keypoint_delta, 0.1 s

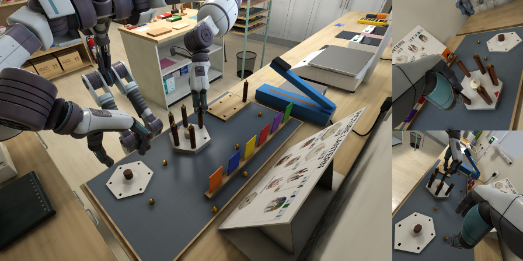R -214 396 377, 0 100 0, 82 0 57, 62, tips 21 17 153, 30 99 155, 5 99 155. L -22 477 677, -2 100 -2, -11 2 99, 8, tips 22 -41 153, 30 -70 154, 5 -70 154. Base. Camera 610, -4 66 75, 100 7 0

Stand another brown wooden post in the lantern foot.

R500500500497500497504500502t500500500i500499500 L500503500501501492499501508t499483495i499511496m501509496 B500500500
